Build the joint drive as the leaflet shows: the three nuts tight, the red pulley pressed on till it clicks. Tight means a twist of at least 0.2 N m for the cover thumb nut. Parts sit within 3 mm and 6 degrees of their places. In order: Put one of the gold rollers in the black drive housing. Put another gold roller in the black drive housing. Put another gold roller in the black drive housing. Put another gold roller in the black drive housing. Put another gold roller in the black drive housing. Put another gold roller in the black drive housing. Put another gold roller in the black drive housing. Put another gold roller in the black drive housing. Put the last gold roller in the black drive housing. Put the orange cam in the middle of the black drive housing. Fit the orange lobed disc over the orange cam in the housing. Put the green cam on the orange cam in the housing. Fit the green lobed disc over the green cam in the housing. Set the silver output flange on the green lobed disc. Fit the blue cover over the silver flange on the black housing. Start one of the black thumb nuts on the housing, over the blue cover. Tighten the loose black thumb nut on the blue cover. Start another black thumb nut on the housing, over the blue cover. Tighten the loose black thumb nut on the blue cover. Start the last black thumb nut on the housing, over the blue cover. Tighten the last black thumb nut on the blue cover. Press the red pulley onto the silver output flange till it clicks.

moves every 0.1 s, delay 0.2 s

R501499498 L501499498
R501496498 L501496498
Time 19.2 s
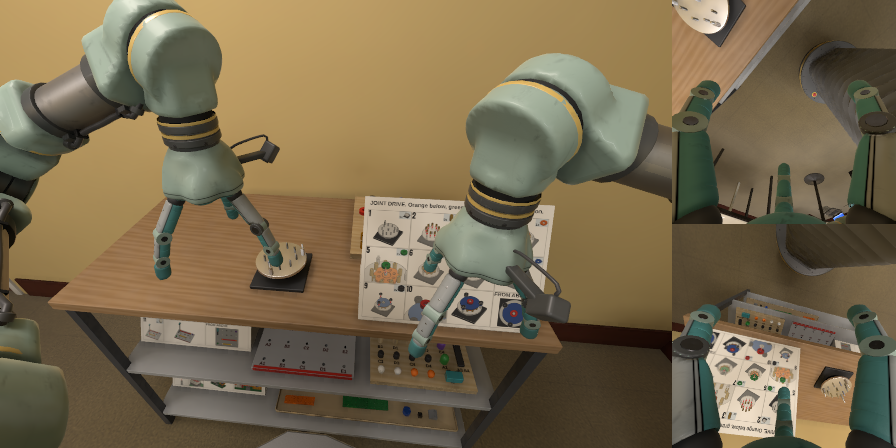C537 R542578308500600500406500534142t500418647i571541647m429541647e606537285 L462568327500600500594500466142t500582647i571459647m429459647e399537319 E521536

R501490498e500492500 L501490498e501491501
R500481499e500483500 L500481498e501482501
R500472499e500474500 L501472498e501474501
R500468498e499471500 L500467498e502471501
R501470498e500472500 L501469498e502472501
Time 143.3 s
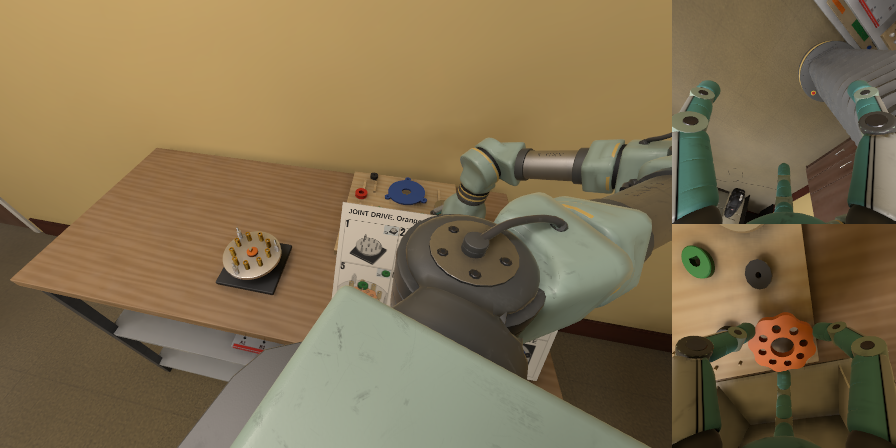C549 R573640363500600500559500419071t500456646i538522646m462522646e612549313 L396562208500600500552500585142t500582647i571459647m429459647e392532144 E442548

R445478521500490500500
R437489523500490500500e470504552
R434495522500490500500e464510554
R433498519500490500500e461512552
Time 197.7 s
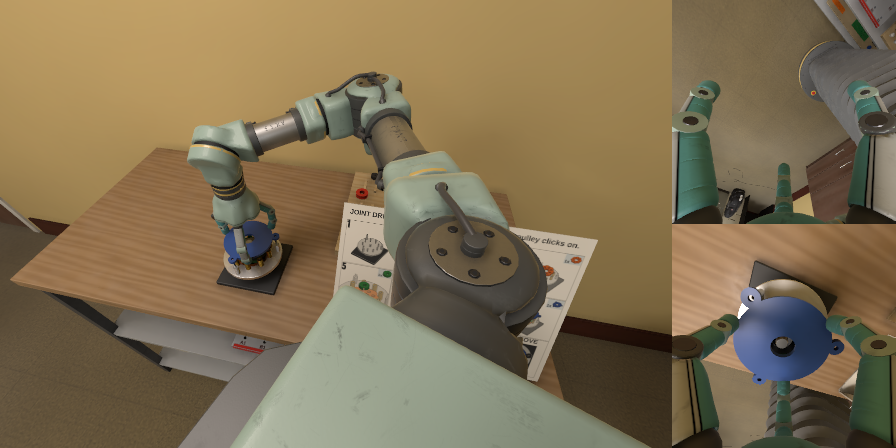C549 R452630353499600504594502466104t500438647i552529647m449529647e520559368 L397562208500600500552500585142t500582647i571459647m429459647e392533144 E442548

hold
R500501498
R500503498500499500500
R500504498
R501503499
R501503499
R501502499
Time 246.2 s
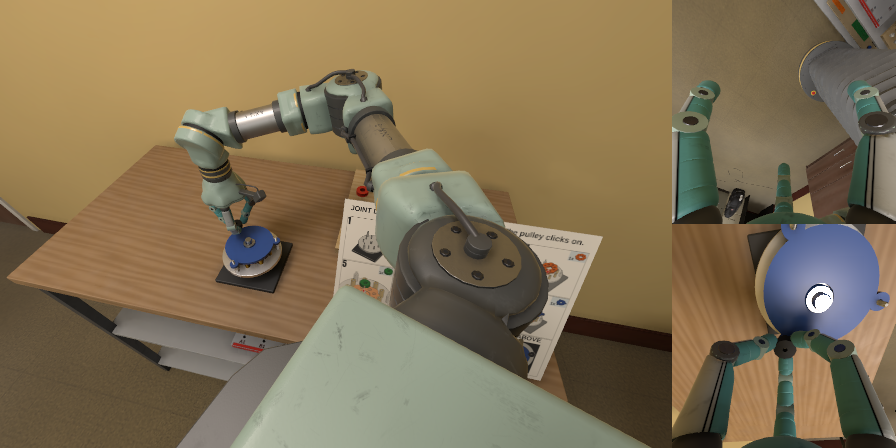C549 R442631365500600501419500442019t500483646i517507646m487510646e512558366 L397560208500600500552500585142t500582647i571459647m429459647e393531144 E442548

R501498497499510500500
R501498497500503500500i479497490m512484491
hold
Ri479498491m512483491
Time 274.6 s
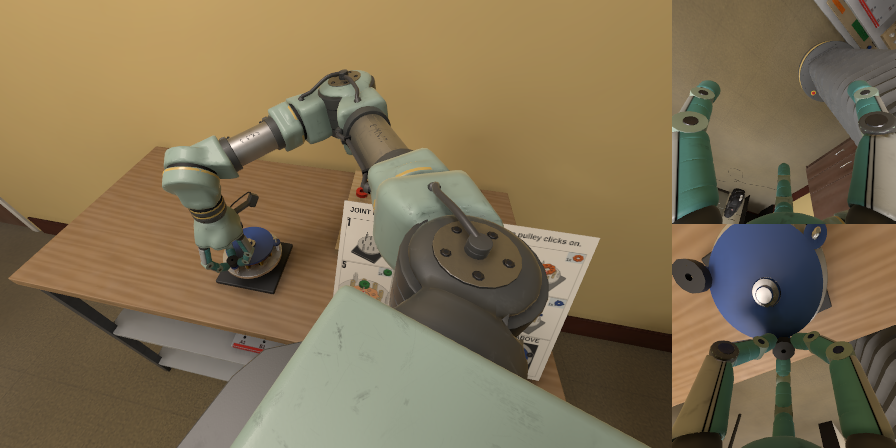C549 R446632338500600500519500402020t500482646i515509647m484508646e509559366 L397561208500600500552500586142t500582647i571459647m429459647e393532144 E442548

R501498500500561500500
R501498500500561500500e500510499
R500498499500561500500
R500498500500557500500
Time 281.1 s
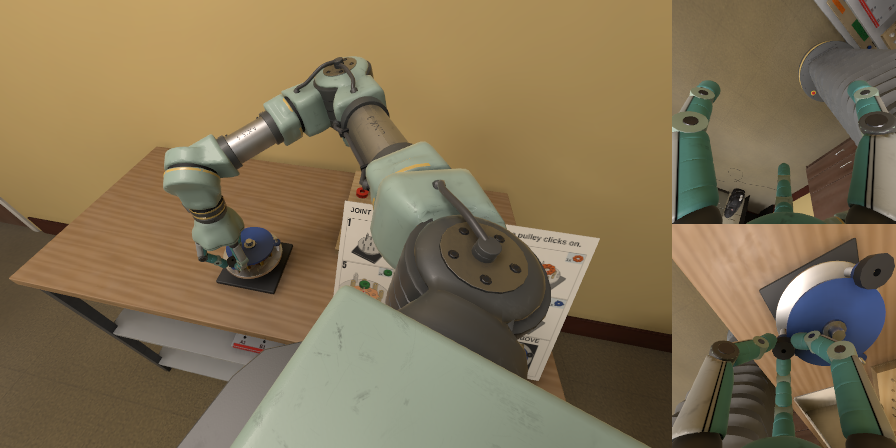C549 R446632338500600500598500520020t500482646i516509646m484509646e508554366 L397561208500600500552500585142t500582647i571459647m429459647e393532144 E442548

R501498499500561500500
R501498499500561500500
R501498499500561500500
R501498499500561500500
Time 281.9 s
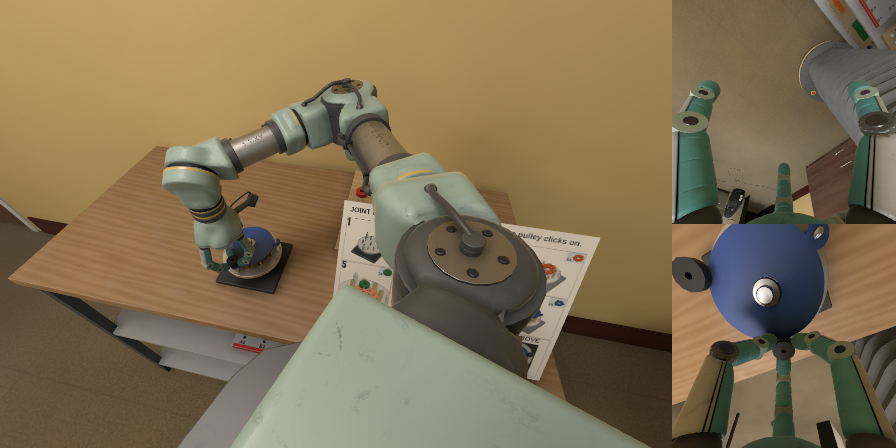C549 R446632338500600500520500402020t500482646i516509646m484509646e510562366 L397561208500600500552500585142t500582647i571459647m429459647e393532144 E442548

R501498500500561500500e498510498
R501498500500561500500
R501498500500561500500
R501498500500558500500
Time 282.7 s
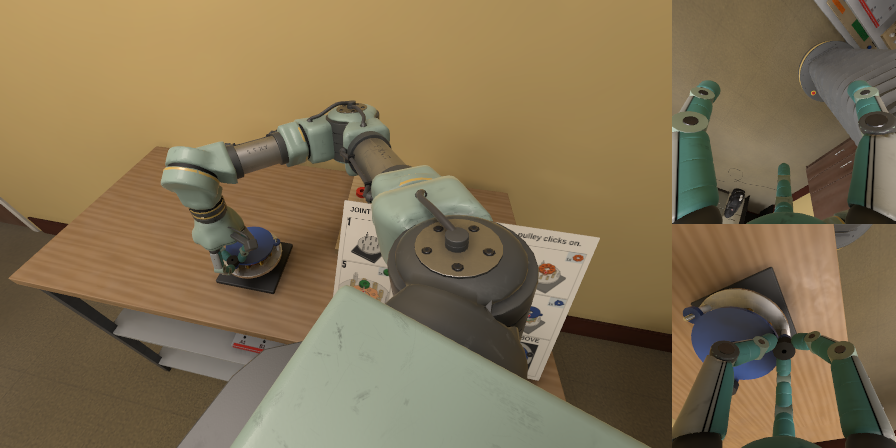C549 R446632338500600500410500457020t500483646i516509646m484509646e511570365 L397561208500600500552500585142t500582647i571459647m429459647e393532144 E442548

Rt500508496i489497495m510492494
Rt500505498i493498497m506495497
R501498500500497500500t500502499i498499499m502498499
R501498500500492500500t500499500i501500500m499500500
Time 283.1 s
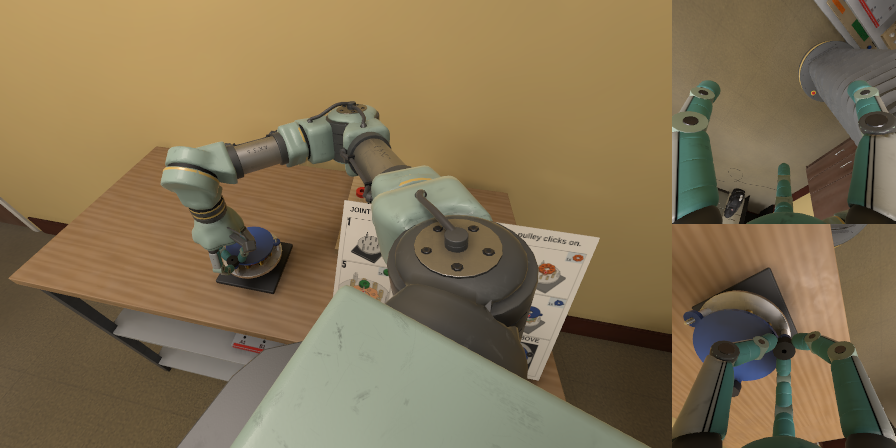C549 R446632338500600500410500457020t500483646i516510646m484509646e511571365 L397561208500600500552500585142t500582647i571459647m429459647e393532144 E442548

R501498500501481500500t500498500i502501500m498501500
R501498500501470501500t500497500i503501500m497502500
R501499499500456500500t500496500i503502500m497502500
R501499499500446500500t500495500i503502500m497502500
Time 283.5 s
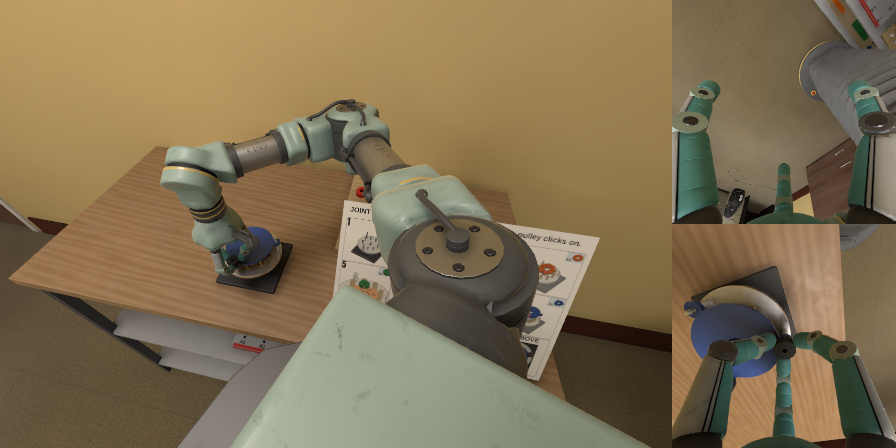C549 R446631338500600501421500439025t500480647i518511647m482510647e511569365 L397561208500600500552500585142t500582647i571459647m429459647e393532144 E442548

R501499499500440500500
R501499499500438500500
R501499499500437500500i501500500m499501500
R501499499500437500500e496484501
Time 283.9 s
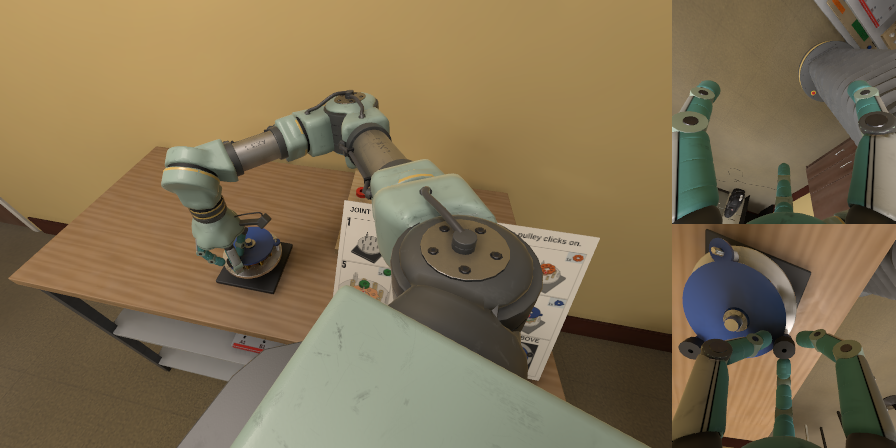C549 R446632338500600500481500402033t500475647i521513647m479512647e510565366 L397561208500600500552500585142t500582647i571459647m429459647e393532144 E442548

R501498500500437500500
R501498500500438500500
R501498500500438500500
R501499499501438500500
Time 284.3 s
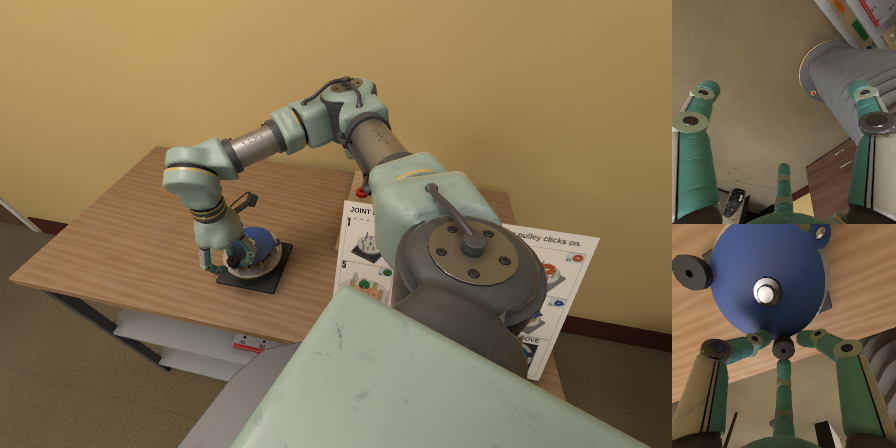C549 R446632338500600500558500418034t500475647i521512647m478513647e509559366 L397561208500600500552500585142t500582647i571459647m429459647e393532144 E442548

R501499499501437500500
R501499499500437500500
R501499500500437500500
R501499500500438500500
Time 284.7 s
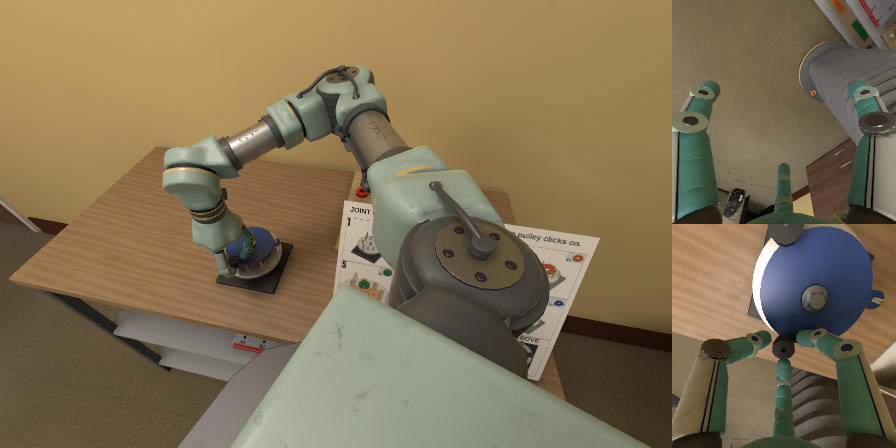C549 R446632338500600500599500485034t500475647i521512647m478513647e508555366 L397561208500600500552500585142t500582647i571459647m429459647e393532144 E442548

R501498500500438500500
R501498499500438500500
R501498499500438500500e494487498
R501499499500437500500
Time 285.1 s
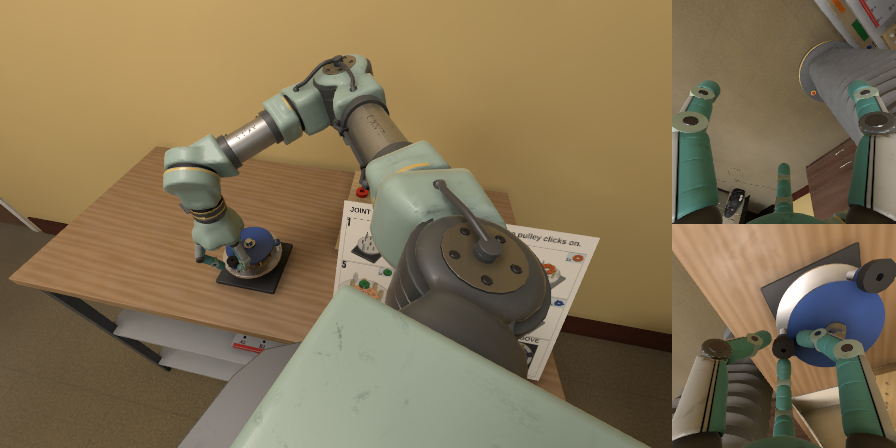C549 R446632338500600500580500560034t500475647i521512647m478513647e507551366 L397561208500600500552500585142t500582647i571459647m429459647e393532144 E442548

R501499500500437500500
R501498500500437500500
R501498500500438500500
R501499499500438500500
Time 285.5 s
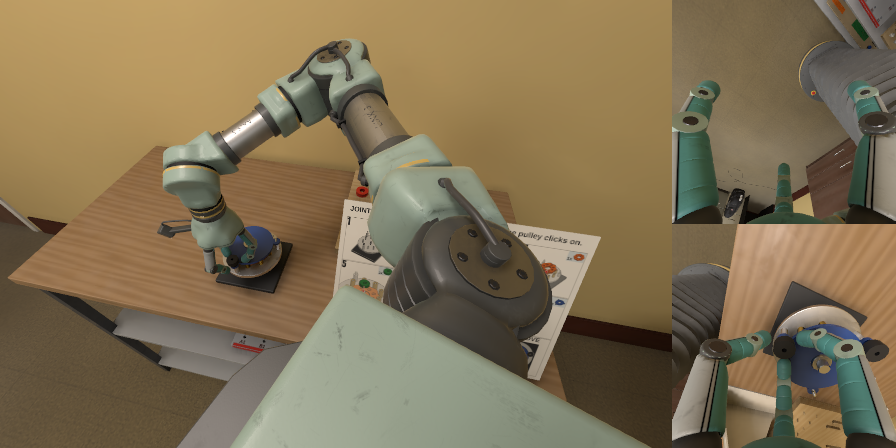C549 R446631338500600500512500599034t500475647i521512647m478513647e506546365 L397560208500600500552500586142t500582647i571459647m429459647e393531144 E442548

R501499500500438500500
R501499500500437500500
R501499500500437500500e493488497
R501499499501441500500
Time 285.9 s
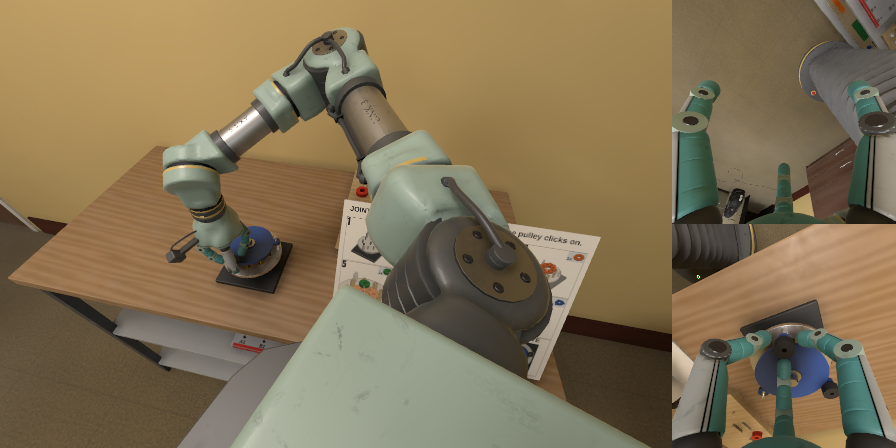C549 R446631338500600500437500578034t500475647i521512647m478513647e505543365 L397561208500600500552500585142t500582647i571459647m429459647e393531144 E442548

R501498499500460500500
R501499499500481500500
hold
hold
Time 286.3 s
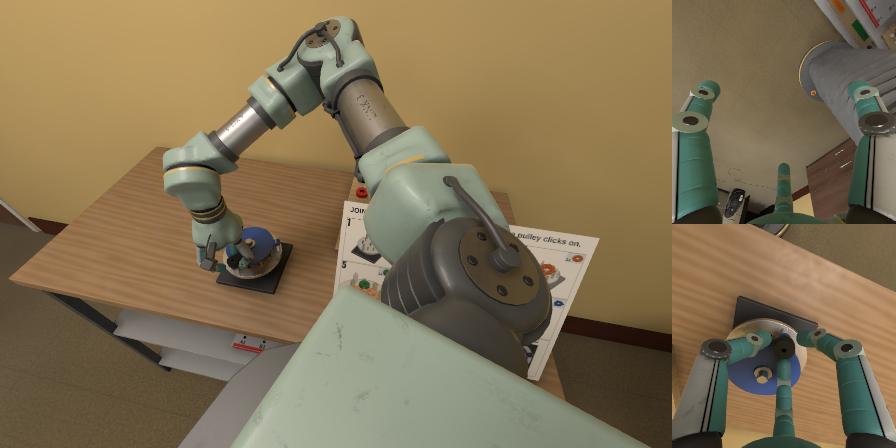C549 R446632338500600500406500533034t500475647i521512647m478513647e503540364 L397561208500600500552500585142t500582647i571459647m429459647e393532144 E442548

hold
R501499500500501500500t500505500i495497500m505497500
R501499500500502500500
R501499499500503500500t500505500i495497500m505497500
R502499499500503500500t500505500i495497500m505497500
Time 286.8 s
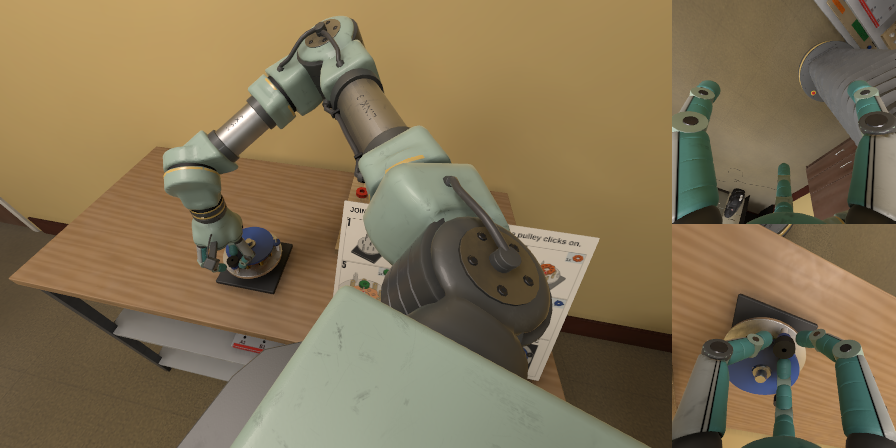C549 R446632338500600500406500533027t500479647i518511647m481511647e503540364 L397561208500600500552500585142t500582647i571459647m429459647e393532144 E442548

R502499499500504500500t500505500i499500500m505497500
R502499500500508500500t500501500i497498499m502499499
R501499500500525500500t500504498i492495496m506496496
R501499500500544500500t500507496i489493494m509494494
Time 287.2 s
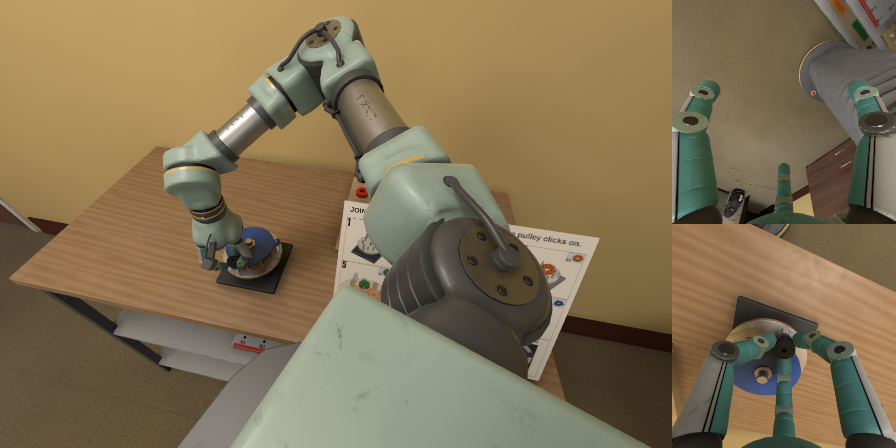C549 R446632338500600500408500539022t500482647i517510648m484510648e503540364 L397561208500600500552500585142t500582647i571459647m429459647e393532144 E442548

R501499499500556500500i489494494
R501498499500560500500i489495495m508494496
R501498499500560501500t500507497i488495495m508493496
R502498500500561501500t500508497i487494494m510492495
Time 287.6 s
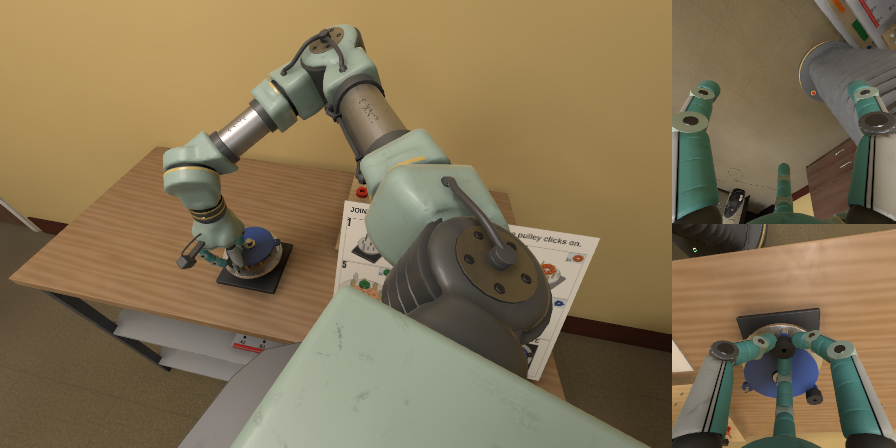C549 R446632338500600500448500586020t500482646i517509647m485510646e504543365 L397561208500600500552500585142t500582647i571459647m429459647e393532144 E442548

R502498500500561500500t500509496i486494493m511492494
R501498499500561500500
R501498499500561500500
R501498499500561500500e502508501
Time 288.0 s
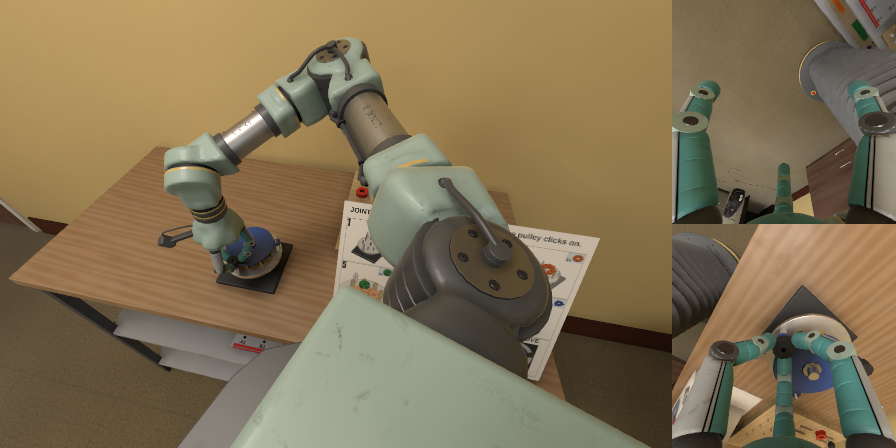C549 R446632338500600500523500597020t500482646i516509647m485509646e506548365 L397561208500600500552500585142t500582647i571459647m429459647e393532144 E442548

R501498499500561500500
R501498499500561500500
R501498499500561500500
R501498500500561500500
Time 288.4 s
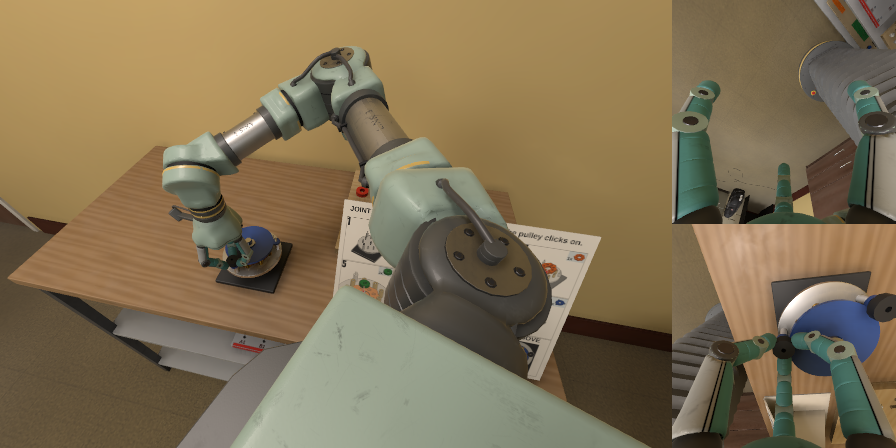C549 R446631338500600500585500553020t500482646i516509647m485509646e507550366 L397560208500600500552500586142t500582647i571459647m429459647e393531144 E442548

R501498500501560500500
R501498500501560500500
R501498499500561500500
R501498500500561501500
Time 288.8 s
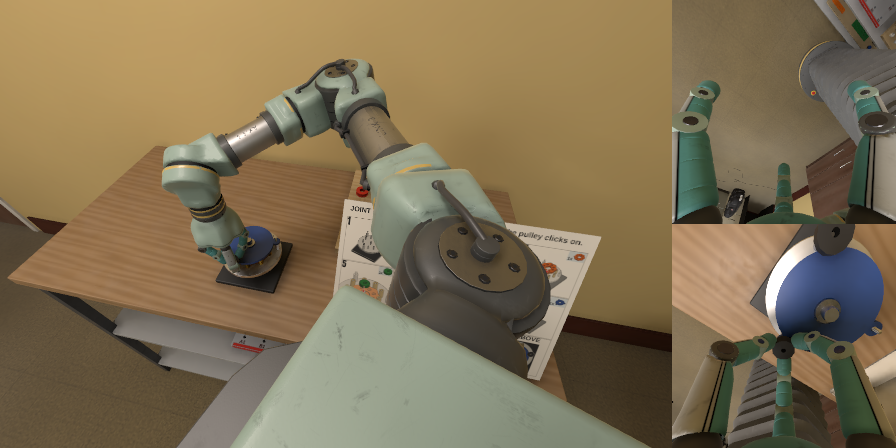C549 R446631338500600500598500478020t500482646i516509646m485509646e508555366 L397560208500600500552500585142t500582647i571459647m429459647e393531144 E442548

R501498500500561501500
R501498500500561500500
R501498500500561500500e499508499
R501498500500561500500
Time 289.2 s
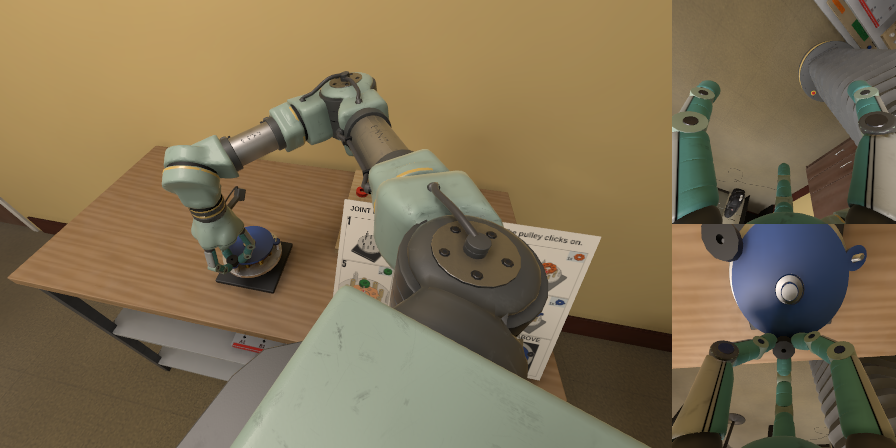C549 R446631338500600500554500416020t500482646i516509646m485509646e510560366 L397560208500600500552500585142t500582647i571459647m429459647e393531144 E442548

R501498500500561500500
R501498500500561500500m511491494
R501498500500561500500
R501498500500561500500
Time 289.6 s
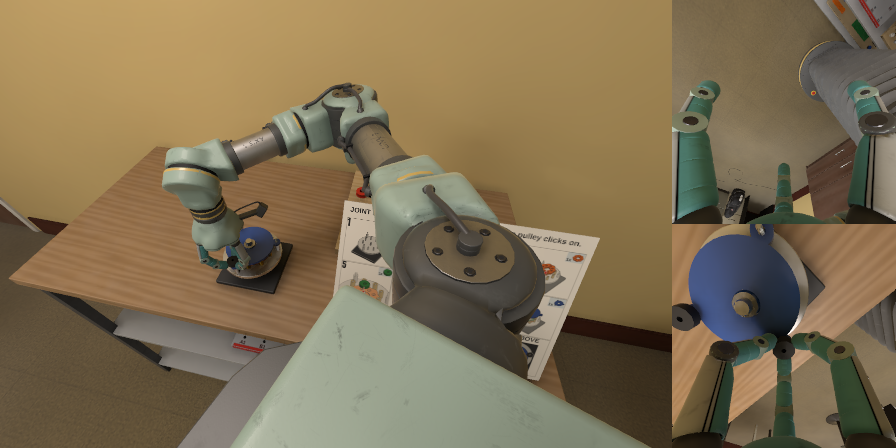C549 R446632338500600500479500402020t500482646i515509646m485509647e510564366 L397561208500600500552500585142t500582647i571459647m429459647e393532144 E442548

R501498500500560500500
R501498500500557500500
R501498500500539501500
R502498500500519501500
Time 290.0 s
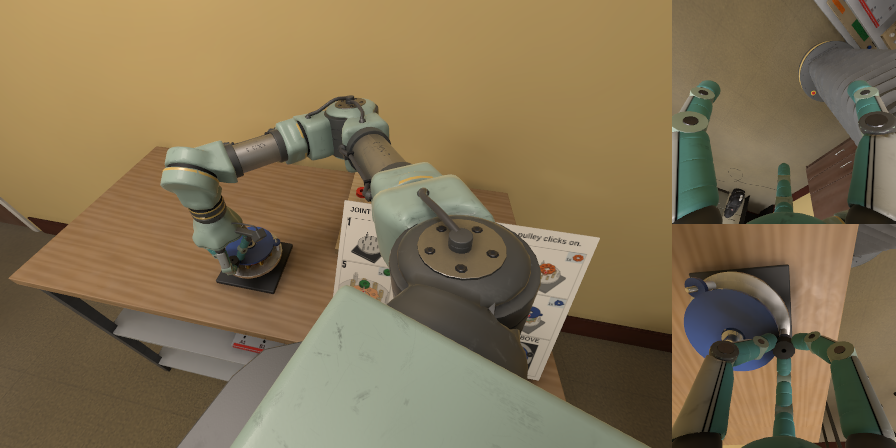C549 R446632338500600500417500444020t500482646i516509646m485509646e511569365 L397561208500600500552500585142t500582647i571459647m429459647e393532144 E442548

hold
hold
hold
R501498500500497500500t500505498i494496497m506496497
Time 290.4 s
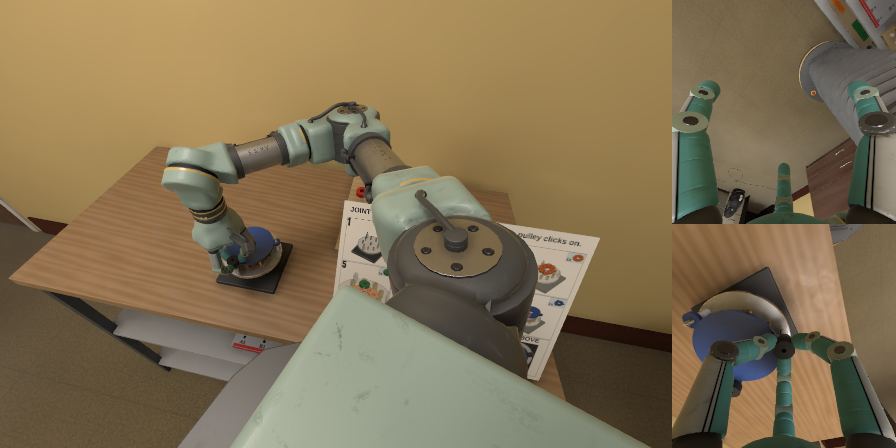C549 R446632338499600500409499459020t500482646i516509646m485509647e511571365 L397561208500600500552500585142t500582647i571459647m429459647e393532144 E442548

R501498500500492500500t500501500i499500500m501500500
R501498500500481500500t500498500i501501500m499501500
R501498500500469500500t500497500i502501500m498501500
R501498500501455500500t500496499i503501499m497502499
R501499499501445499500t500495500i504502500m495503500
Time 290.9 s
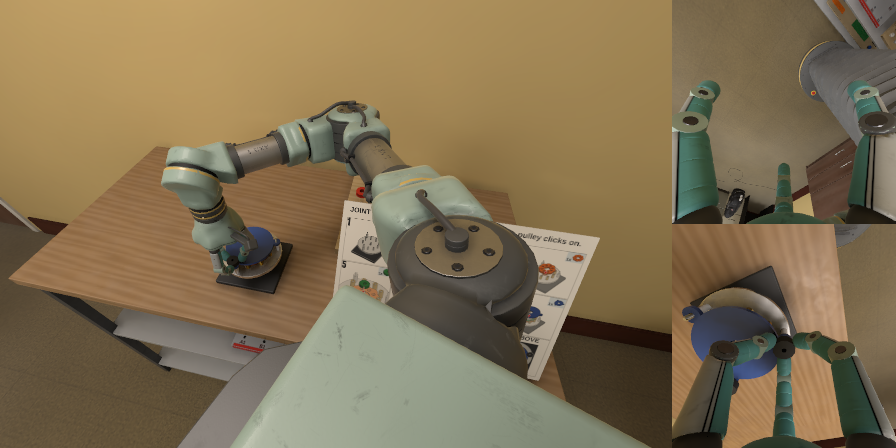C549 R446632338499600500416499446024t500480647i517511647m483510647e511569365 L397561208500600500552500585142t500582647i571459647m429459647e392532144 E442548

R501499499500439499500
R501499499500438500500i502501500
R502499499500437500500i501500500e496484501
R502498499500437500500
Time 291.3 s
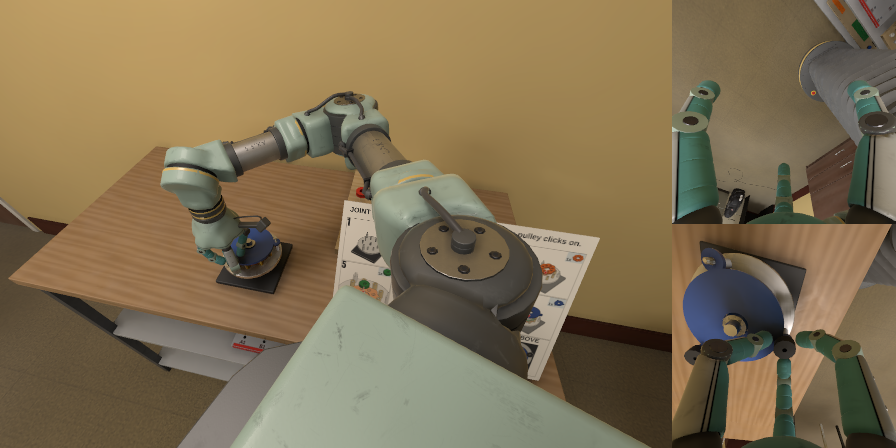C549 R446632338500600500470500404033t500475647i521513647m479512647e510565366 L397561208500600500552500585142t500582647i571459647m429459647e393532144 E442548

R501498500500437500500
R501499500500438500500
R501499499500437500500
R501499499500437500500
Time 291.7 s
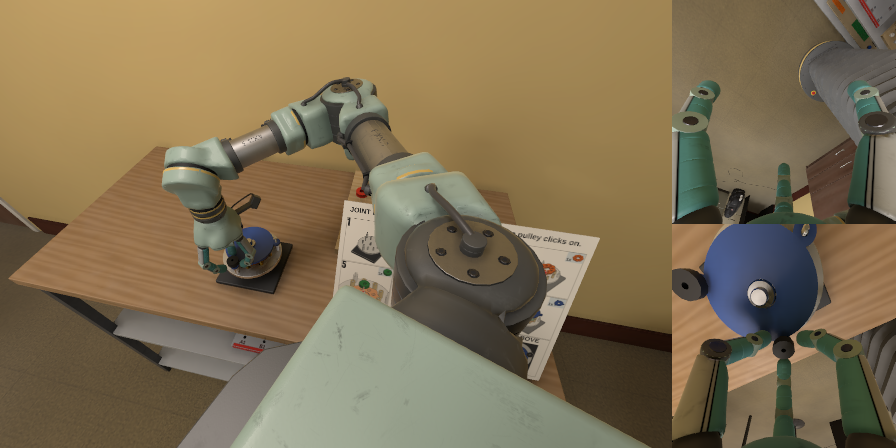C549 R446632338500600500549500413034t500475647i521512647m478513647e509559366 L397561208500600500552500585142t500582647i571459647m429459647e393532144 E442548

R501498499500437500500
R501498500500438500500
R501498500500437500500
R501499499500437500500
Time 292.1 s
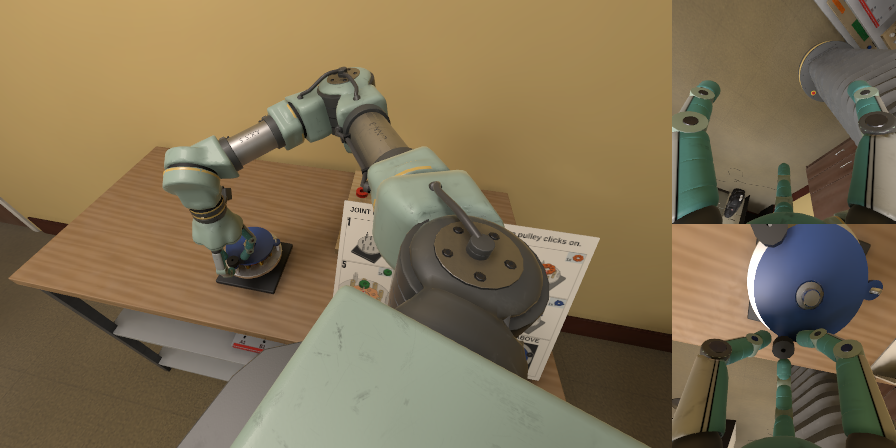C549 R446632338500600500597500474034t500475647i521512647m478513647e508555366 L397561208500600500552500585142t500582647i571459647m429459647e393532144 E442548

R501499499500437500500e493486498
R501499499500437500500
R501498500500437500500
R501499500500438500500
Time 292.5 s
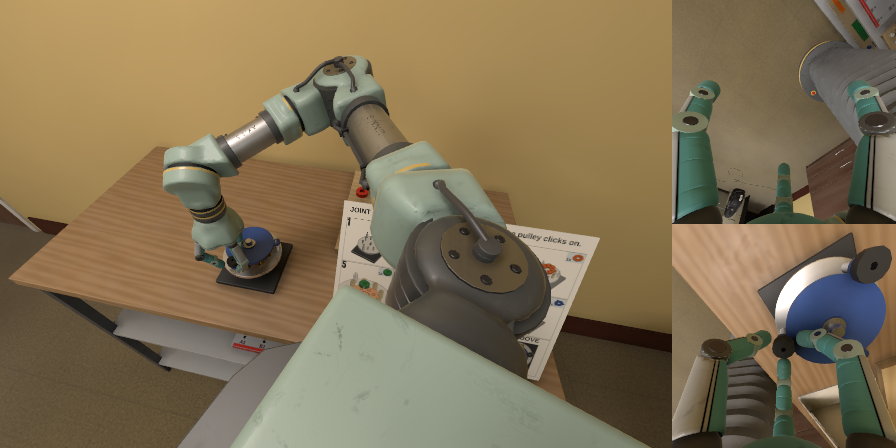C549 R446632338500600500585500552034t500475647i521512647m478513647e507550366 L397561208500600500552500585142t500582647i571459647m429459647e393532144 E442548

R501499500500438500500
R501499499500437500500
R501498499500437500500
R501498499500437500500
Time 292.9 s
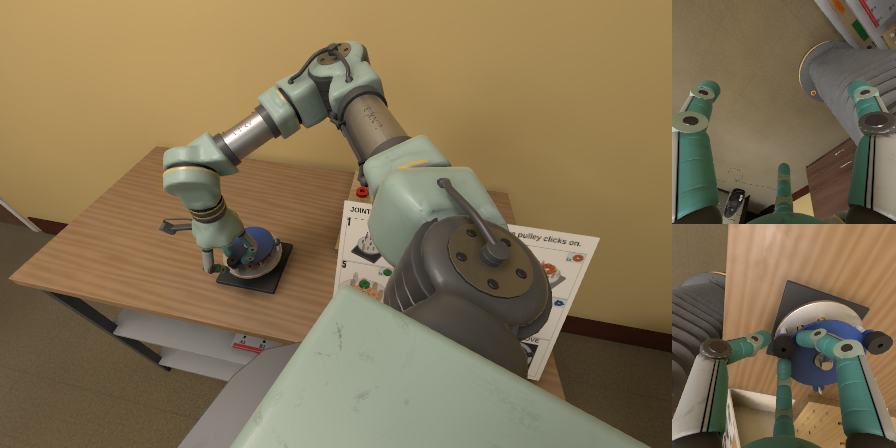C549 R446632338500600500522500598034t500475647i521512647m478513647e506546365 L397561208500600500552500585142t500582647i571459647m429459647e393532144 E442548

R501498500500437500500
R501499500500437500500
R501499500500437500500
R501499500500441500500
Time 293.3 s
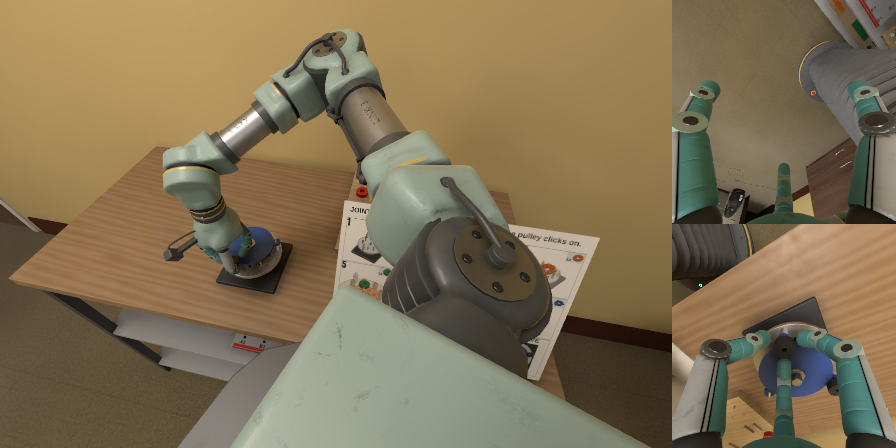C549 R446632338500600500444500583034t500475647i521512647m478513647e504543365 L397561208500600500552500585142t500582647i571459647m429459647e393532144 E442548

R501499500500460500500e494491497
R501499499500481500500
hold
hold
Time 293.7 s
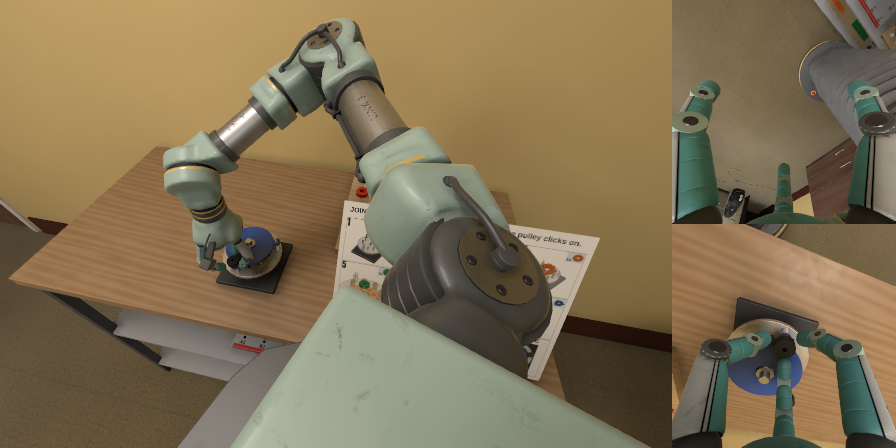C549 R446632338500600500406500533034t500475647i521512647m478513647e503539364 L397561208500600500552500585142t500582647i571459647m429459647e393532144 E442548

hold
R501499500500501500500t500504500i496498500m504498500
R501499500500502500500t500505500i495497500m505497500
R501499500500503500500t500505500m505497500
R501498499500503500500t500505500i495497500m505497500
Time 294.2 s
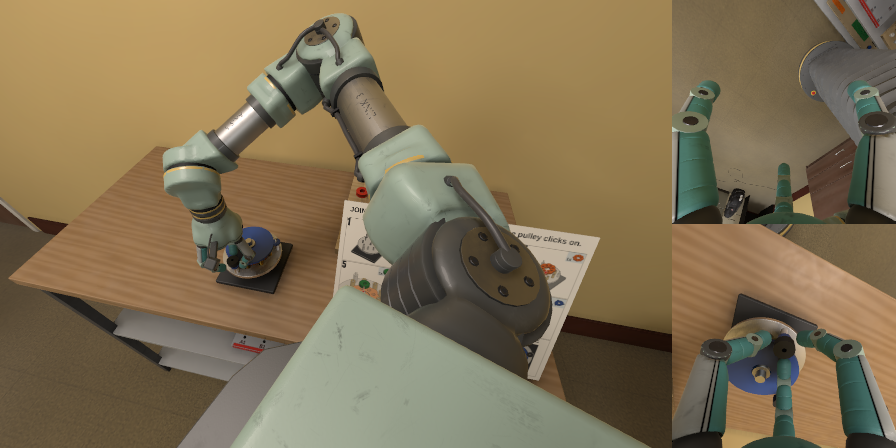C549 R446632338500600500405500532030t500477647i520512647m480512647e503539364 L397561208500600500552500585142t500582647i571459647m429459647e393532144 E442548

R501498499500504500500t500505500i499499500m505497500
R502499500500508500500t500501500i498499499m501499499
R502499500500525500500t500505498i492495496m508495496
R501499500500545500500t500509495i486492493m513492493
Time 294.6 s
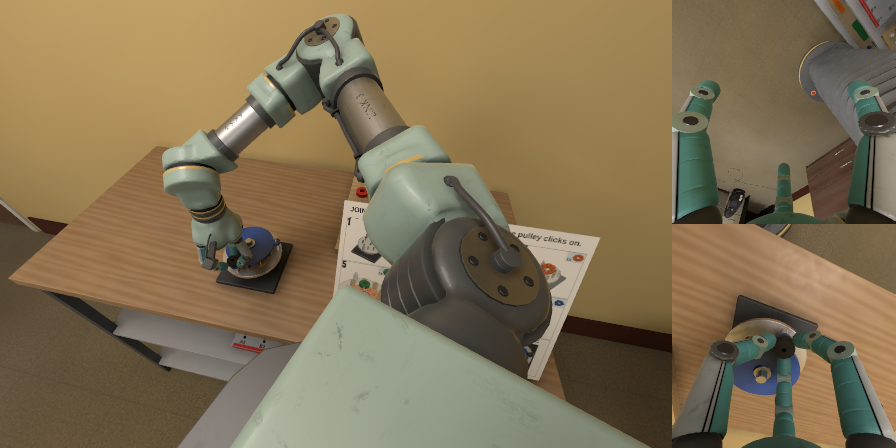C549 R446631338500600500407500536022t500482647i517510648m484510648e503539364 L397561208500600500552500585142t500582647i571459647m429459647e393532144 E442548

R501499499500558500500t500510495m512491493
R501499499500561501500i486493493
R502498499500562501500t500510495i485493492m512491492
R501498499500562500500t500512494i483492491m514490491
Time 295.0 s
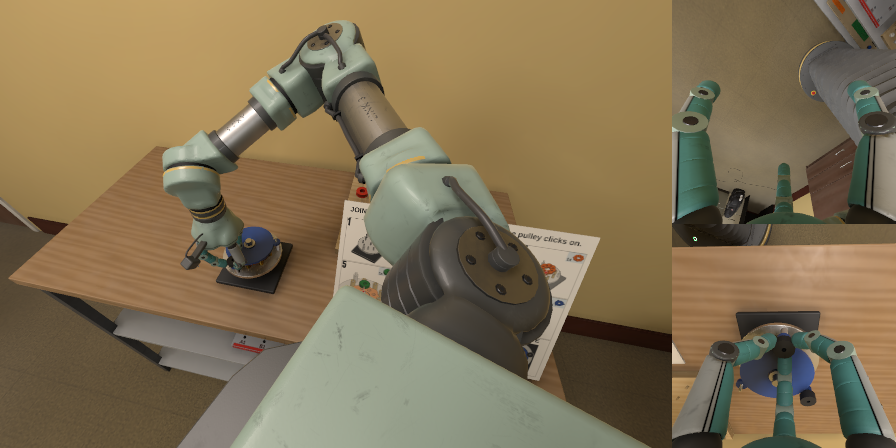C549 R446632338500600500440500580020t500482646i516509647m486510647e504543365 L397561208500600500552500585142t500582647i571459647m429459647e393532144 E442548

R501498499500562500500t500513494i482491490m515489491
R501498499500562500500
R501498499500562500500
R501498500500562500500
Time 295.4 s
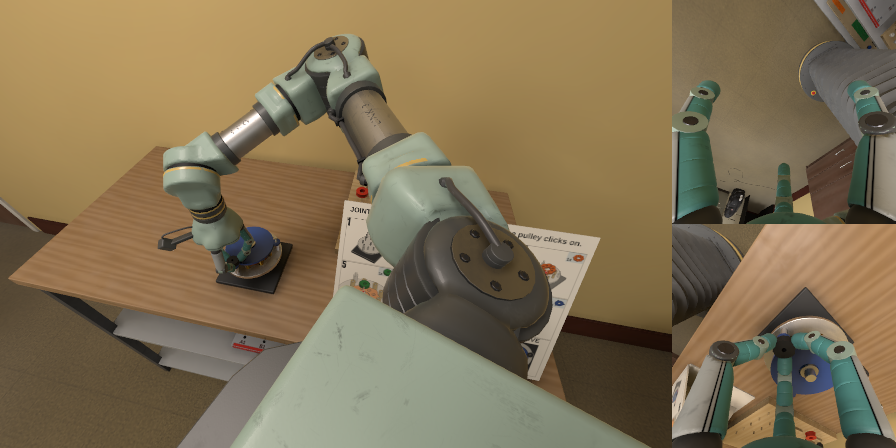C549 R446632338500600500515500599019t500482646i516509647m486509646e506547365 L397561208500600500552500585142t500582647i571459647m429459647e393532144 E442548

R501498500500562500500
R501498500500562501500
R501498499500563501500e500510500
R501498500500563500500
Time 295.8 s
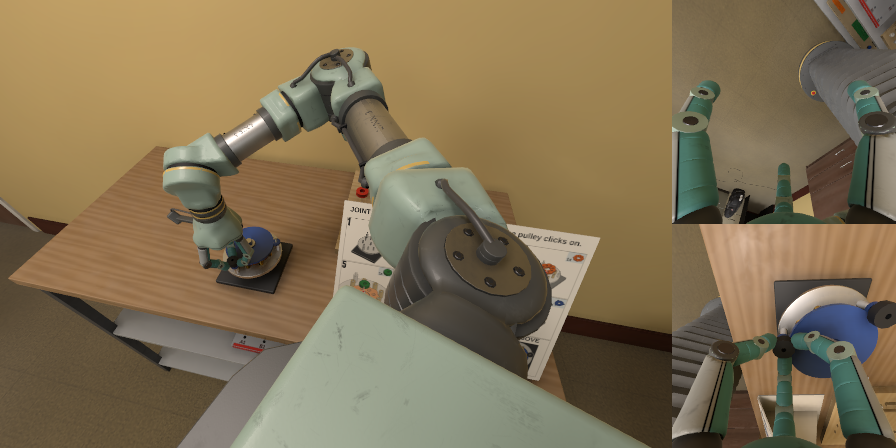C549 R446632338500600500581500558019t500482646i515509646m486509646e507552366 L397561208500600500552500585142t500582647i571459647m429459647e393532144 E442548

R501498500500562500500
R501498500500562500500
R501498500500562500500
R501498500500562500500
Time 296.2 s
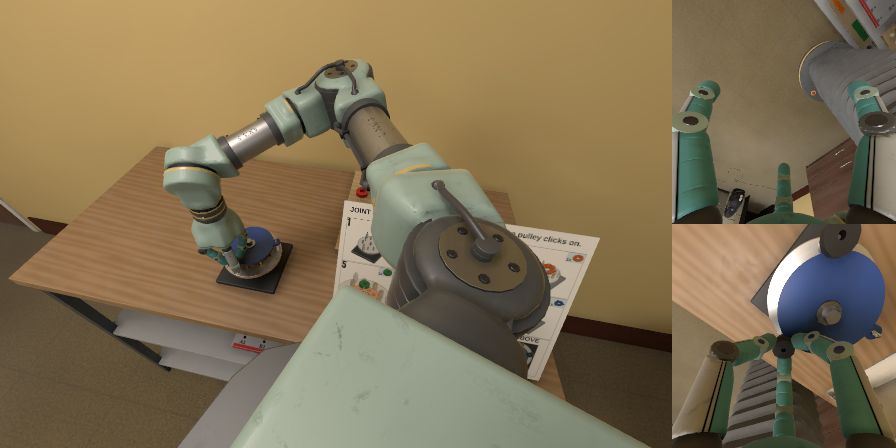C549 R446632338500600500598500482019t500482646i515509646m485509646e509555366 L397561208500600500552500585142t500582647i571459647m429459647e393532144 E442548

R501498500500562500500m515488490
R501498500500562500500
R501498500500562500500
R501498500500562500500t500511494i486492492m513489492e500511499
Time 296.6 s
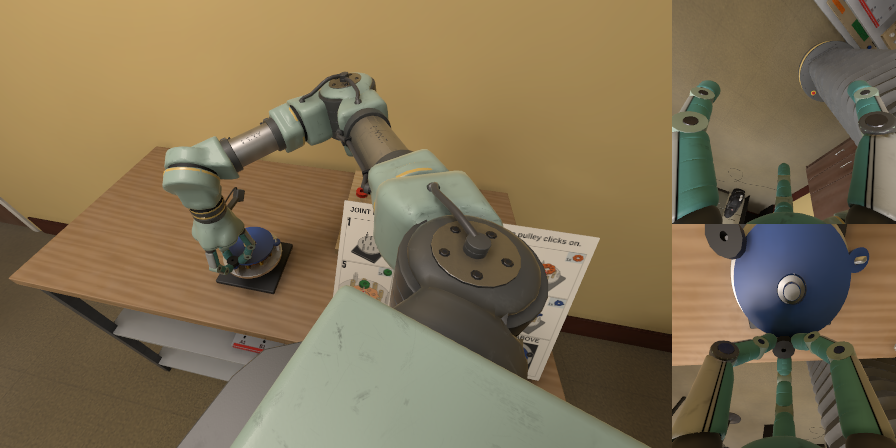C549 R446632338500600500556500417019t500482646i515509646m485509646e510560366 L397561208500600500552500585142t500582647i571459647m429459647e393532144 E442548

R501498500500563500500t500512494i484491491m514488491
R502498500500561500500t500511495i486492492m513489492
R502498500500552500500t500512494i483492491m514488491
R502498500500542500500t500511495i485493492m512488492
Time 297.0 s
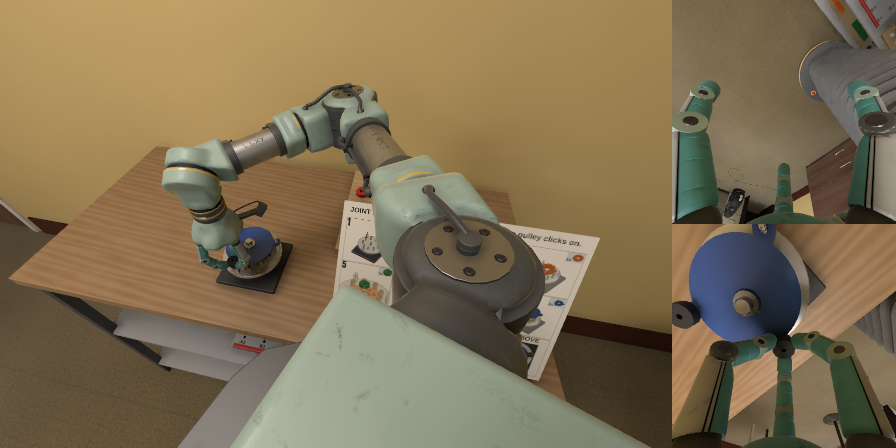C549 R446632338500600500480500402019t500482646i516508646m486510646e510565366 L397561208500600500552500585142t500582647i571459647m429459647e393532144 E442548

R502498500500535500500t500512494i483493491m513486491
R502498499500533500500t500513494i481493491m513485491
R502498499500533500500
R502498499500531500500i480495491m512484491
